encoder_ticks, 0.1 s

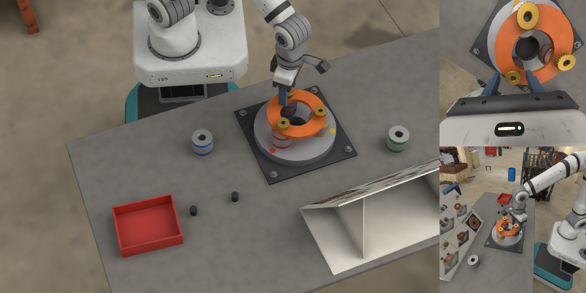R joints -40 12 108 0 60 156, 417 293 101, 0 0 -100, 89 -45 0, 56. Torso joints 354. Camera 1563 77 1559, -56 2 -83, 7 100 -2
1598,2189,3275,2046,2727,3827,56,354

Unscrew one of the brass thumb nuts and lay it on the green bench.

1598,2189,3275,2046,2727,3824,18,354
